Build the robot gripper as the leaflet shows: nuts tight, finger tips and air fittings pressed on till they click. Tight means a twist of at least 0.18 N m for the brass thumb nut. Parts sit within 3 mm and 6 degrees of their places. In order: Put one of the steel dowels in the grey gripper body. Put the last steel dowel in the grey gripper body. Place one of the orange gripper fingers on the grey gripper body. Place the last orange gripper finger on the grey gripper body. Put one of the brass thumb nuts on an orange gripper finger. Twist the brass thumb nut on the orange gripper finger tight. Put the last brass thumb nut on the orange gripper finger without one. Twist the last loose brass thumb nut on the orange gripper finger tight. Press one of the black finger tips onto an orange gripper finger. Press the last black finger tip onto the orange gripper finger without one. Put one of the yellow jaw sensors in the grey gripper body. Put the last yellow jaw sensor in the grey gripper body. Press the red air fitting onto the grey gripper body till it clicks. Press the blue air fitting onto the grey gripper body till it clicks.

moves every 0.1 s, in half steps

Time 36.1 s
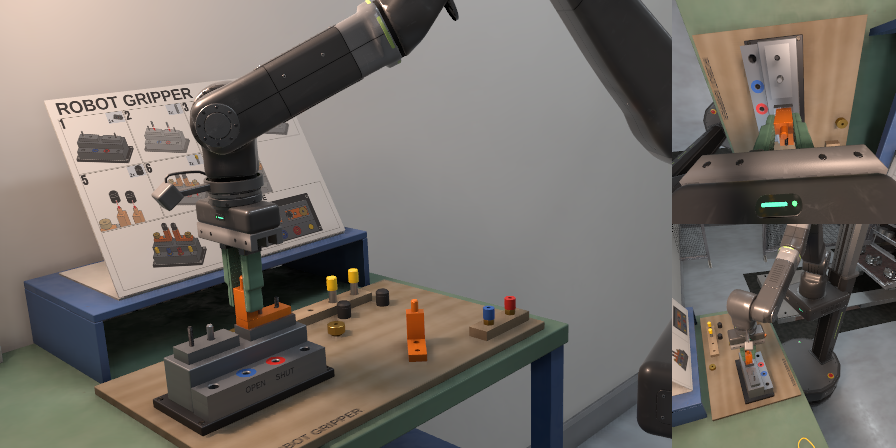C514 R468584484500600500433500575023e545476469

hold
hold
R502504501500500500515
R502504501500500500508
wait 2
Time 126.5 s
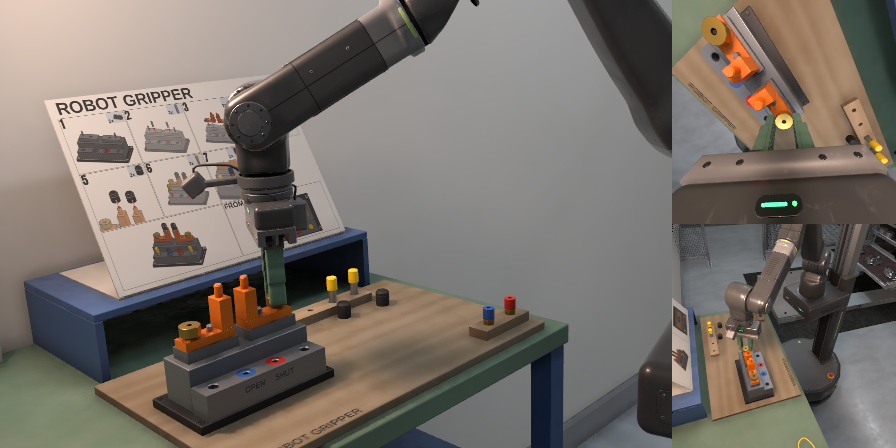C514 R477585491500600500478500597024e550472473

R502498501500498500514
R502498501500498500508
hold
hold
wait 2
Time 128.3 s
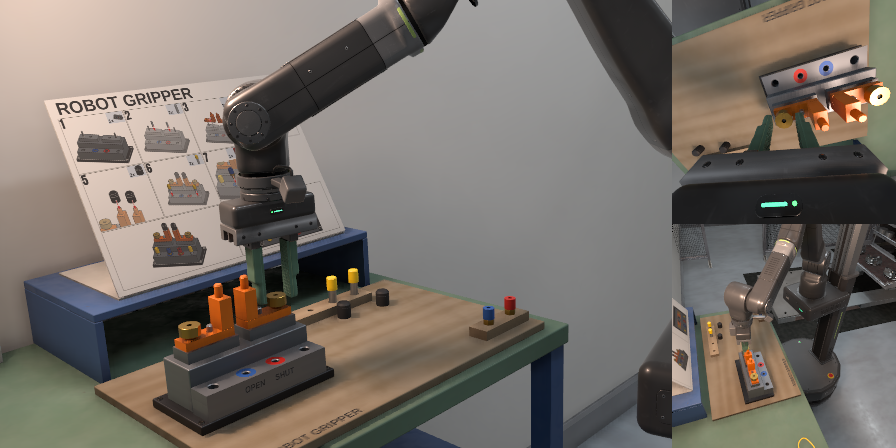C514 R477585492500600500420500440032e550472473

R503500499500392500500
R503498499500392500500
R502498501499394502500
R504498502499394502500
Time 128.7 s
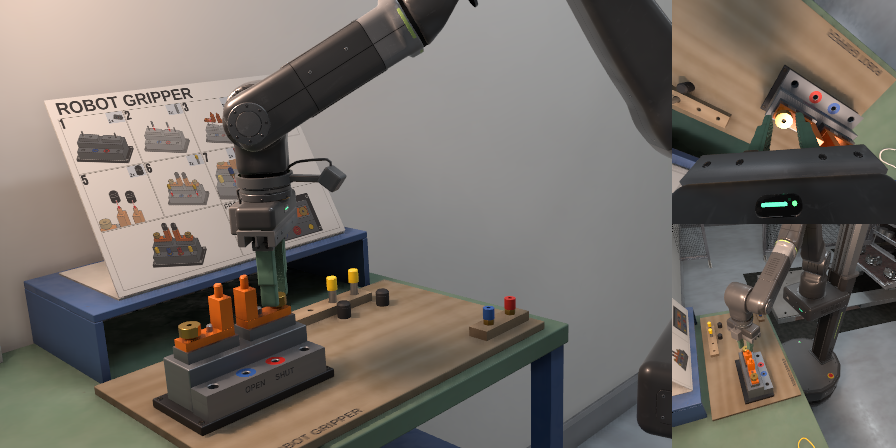C514 R477585491500600500490500401032e550472473

R504498502500394500500
R503498499500392500500
R503498499500392500500
R502498501500394500500
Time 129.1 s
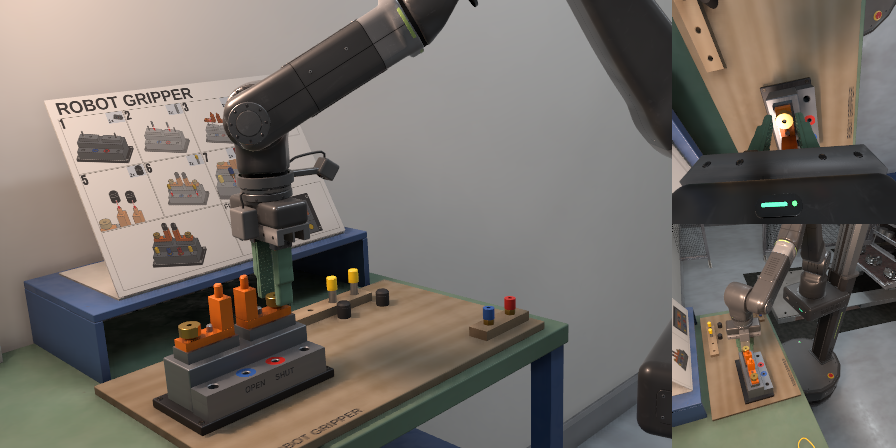C514 R477585491500600500566500425032e550472473

R502498501500394500500
R504498502502394501500
R504498500501392503500
R503498499500392500500
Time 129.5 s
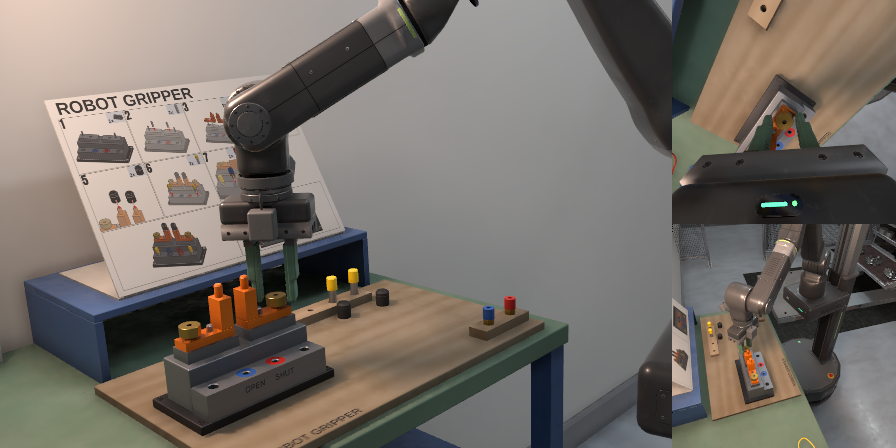C514 R477585491500600500600500498032e550472473

R502498501500394500500
R502498501500394500500
R504498502500394500500
R503498499500392500500
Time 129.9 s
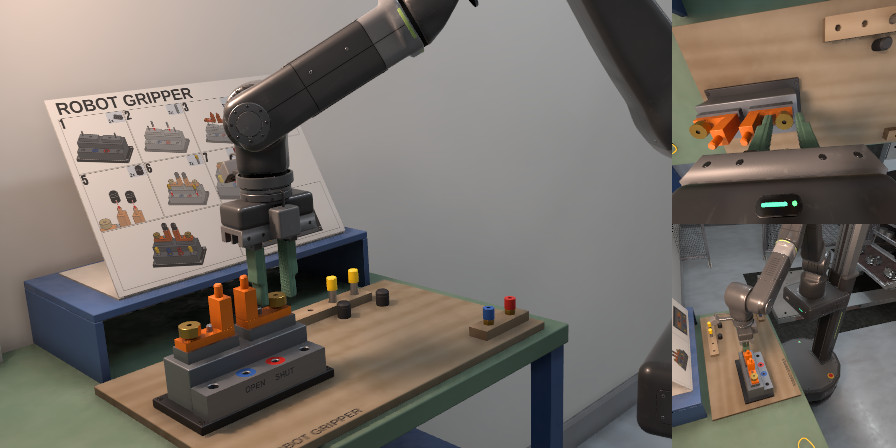C514 R477585491500600500570500571032e550472473

R502498501500400500500
R502498501500440500500
R504498502499480502500
hold
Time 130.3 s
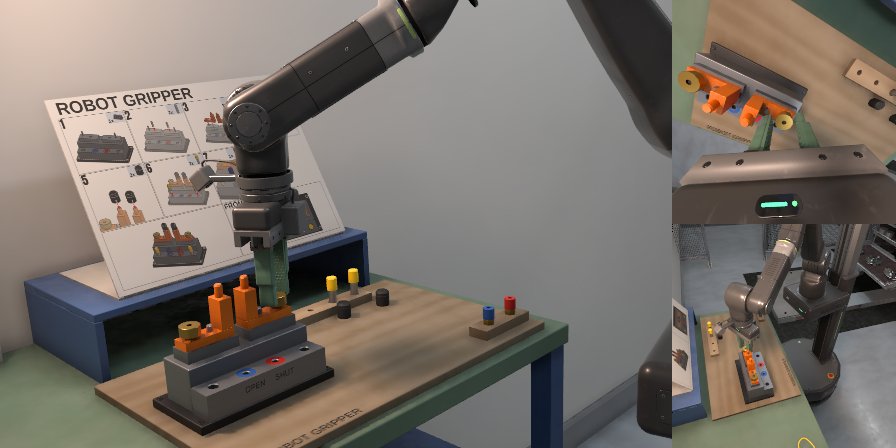C514 R477585491500600500529500596032e550472473

R503498499500500500468
R503498499
hold
hold
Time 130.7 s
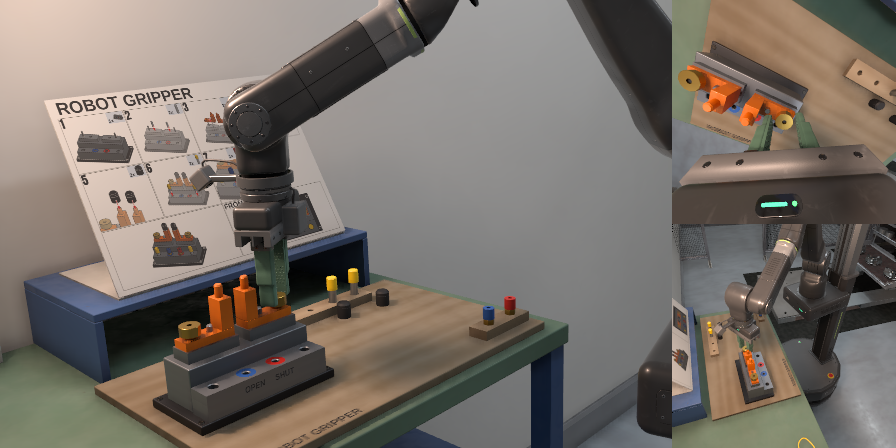C514 R477585491500600500529500596032e550472473

hold
hold
R502498501500508500500
R502498501500544500500
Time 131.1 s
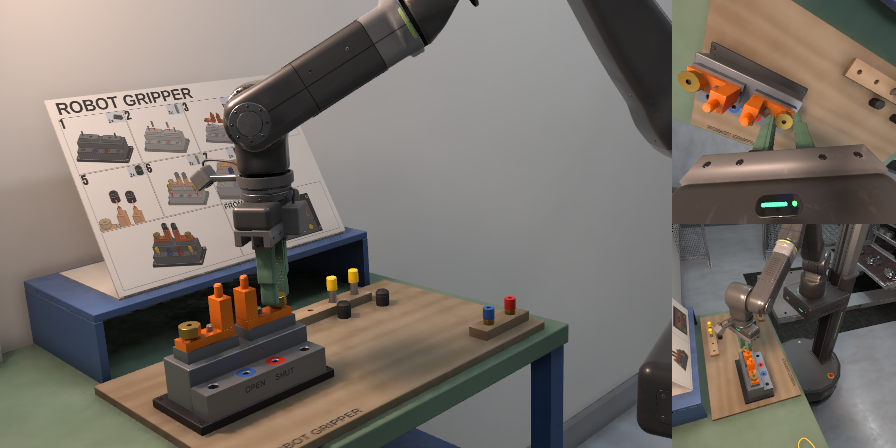C514 R477585491500600500531500595024e550472473

R502498501500582500500
R502498501500598500500
R502498501500600500500
R502498501500600500500
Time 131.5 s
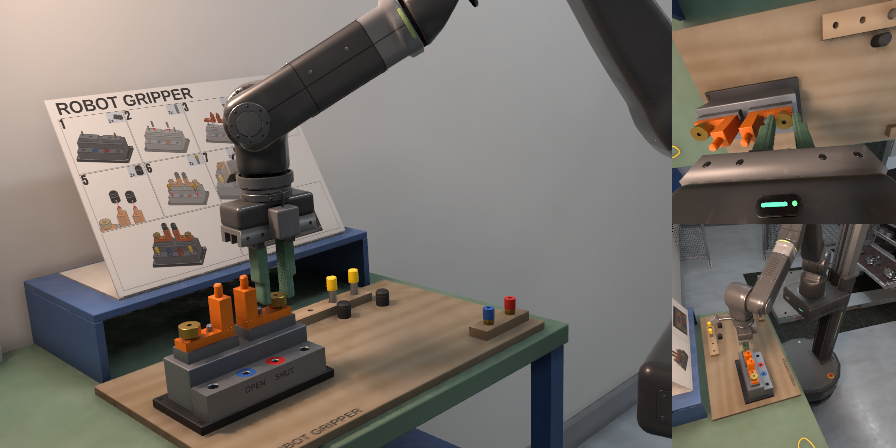C514 R477585491500600500585500553024e550472473

R502498501500600500500
R502498501500600500500
R502498501500600500500
R502498501500602500500
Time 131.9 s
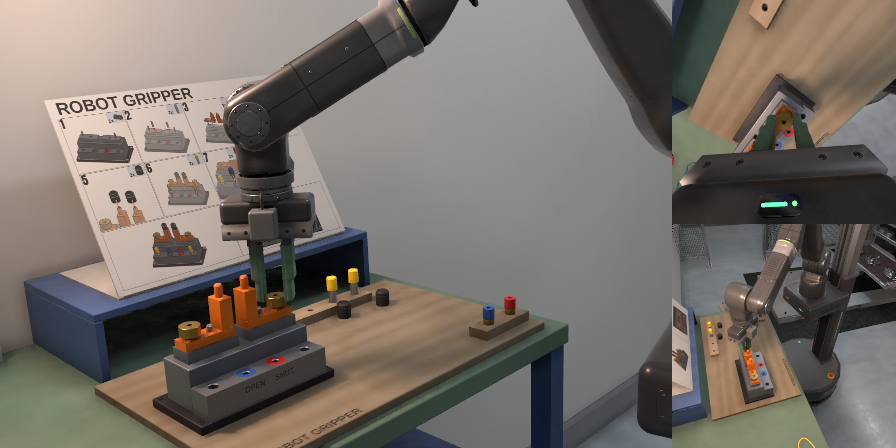C514 R477585492500600500598500479024e550472473

R502498501500602500500
R500498500500600500500
R500498500500600500500
R500498500500600500500
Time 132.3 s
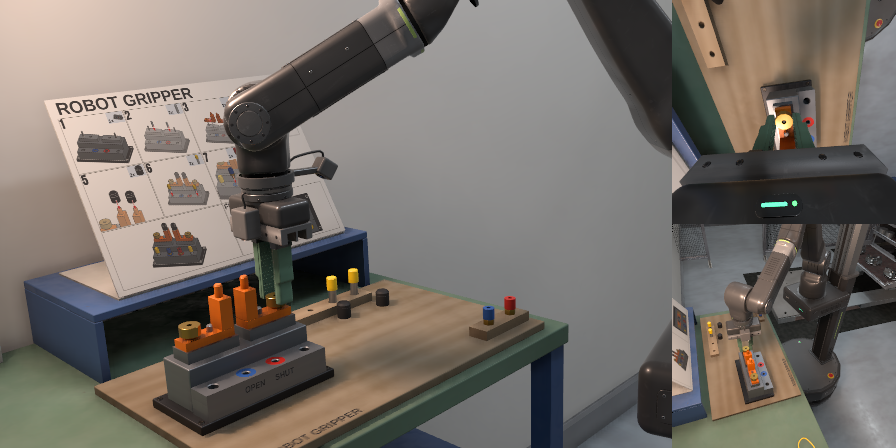C514 R477585491500600500555500417024e550472473

R500498500500600500500
R500498500502602501500
R500498500502602501500
R500498500500600500500
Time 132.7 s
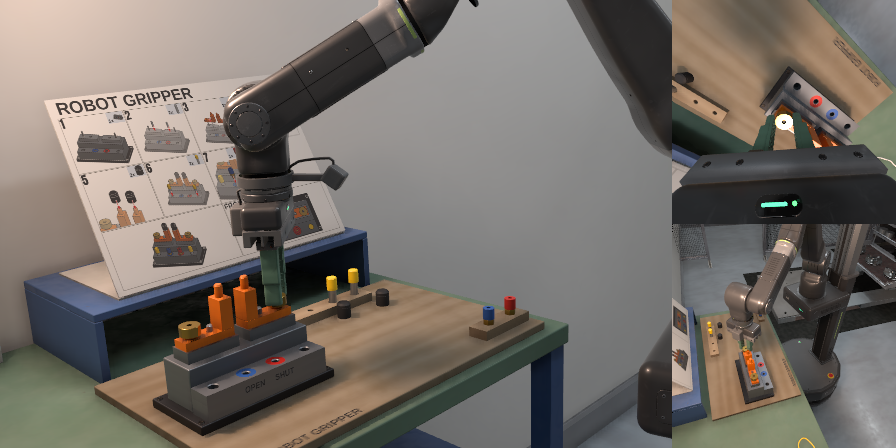C514 R477585491501600500481500402024e550472473

R499498502499600502500
R501498503501600503500
R501498503502600501500
R501498503500602500500
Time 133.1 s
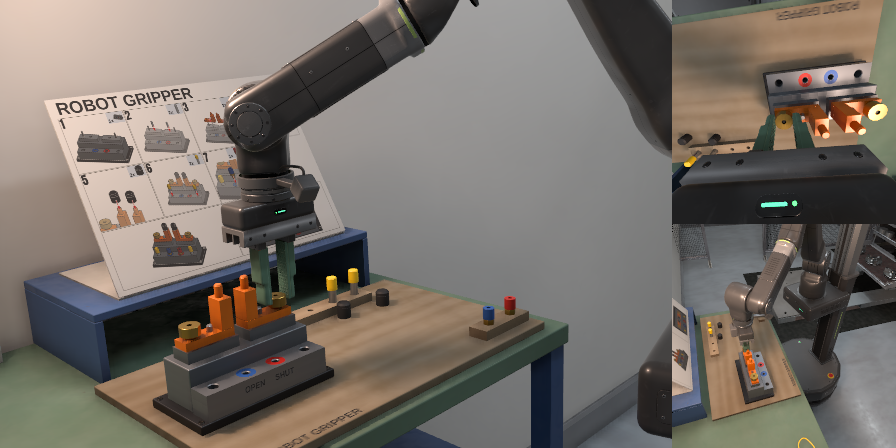C514 R477585491500600500418500443024e550472473

R501498503500602500500
R502498501502602501500
R502498501502596501500
R501498498499560502500
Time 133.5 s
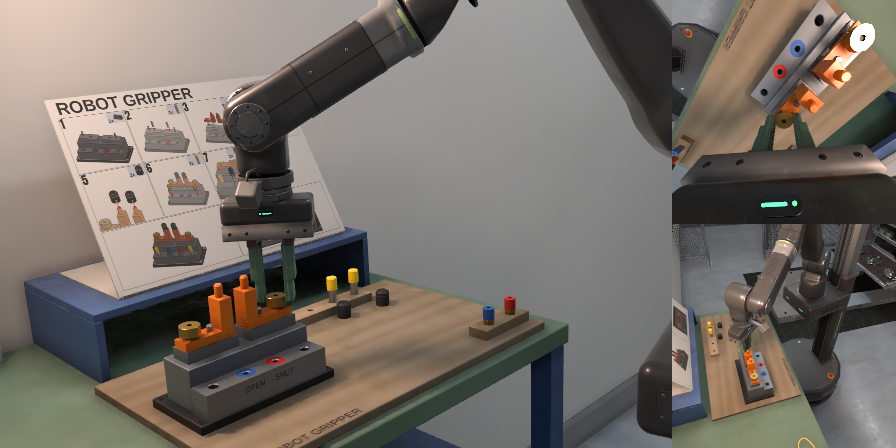C514 R477585492501600500401501514025e550472473

R500498500499522502500
hold
hold
R502498501500500500515
R502498501500500500509
